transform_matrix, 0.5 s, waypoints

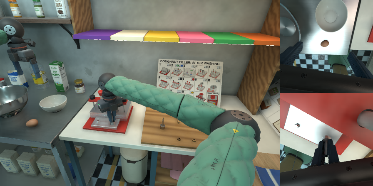R 723 37 61, 0 0 -100, 80 -60 0, 9. L 674 459 270, 0 0 -100, 0 -100 0, 110. Base. Camera 202 -290 551, 83 28 -49, 32 -95 1
right matrix: 0.599 0.801 -0.002 0.723 0.801 -0.599 0.001 0.037 0.000 -0.002 -1.000 0.061; gripper: 0.009
left matrix: 1.000 0.001 -0.002 0.674 0.001 -1.000 0.000 0.459 -0.002 0.000 -1.000 0.270; gripper: 0.110
base: 0.000 0.000 0.000

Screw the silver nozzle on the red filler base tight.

right matrix: 0.795 0.607 -0.003 0.724 0.607 -0.795 0.000 0.036 -0.002 -0.002 -1.000 0.061; gripper: 0.000
left matrix: 1.000 0.001 -0.002 0.674 0.001 -1.000 0.001 0.459 -0.002 -0.001 -1.000 0.270
